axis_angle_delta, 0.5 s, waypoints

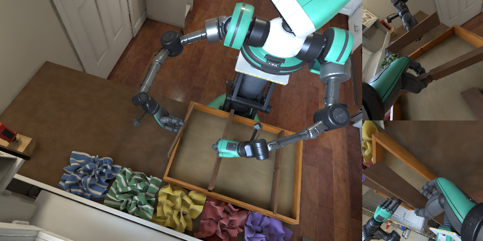R 497 -312 870, -1 100 0, 0 0 -100, 44, tips 14 14 124, 21 73 125, 4 72 125, -12 69 122, -27 68 109. L 527 -104 833, -11 -4 -99, -1 100 -4, 10, tips 14 -35 124, 23 -60 125, 7 -60 125, -10 -43 56, -22 -42 51. Base. Camera 943 -235 1764, -47 -8 -88, -30 95 7

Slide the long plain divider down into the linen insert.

right position: 0.0 0.0 0.0; gripper: 2.9; thumb: 0.2 3.4 -0.8; index: -0.1 -2.0 -0.6; middle: 0.0 -1.1 -0.4; ring: 0.0 -0.2 -0.1; little: 0.0 0.0 0.0
left position: -0.1 -0.1 0.1; rotation: 0.01 0.03 1.00 0.5; gripper: 0.0; thumb: 0.3 -2.6 -1.1; index: -0.2 1.5 -0.6; middle: -0.1 1.0 -0.4; ring: 0.0 0.0 0.0; little: 0.1 0.1 0.0
base: 0.0 0.0 0.0
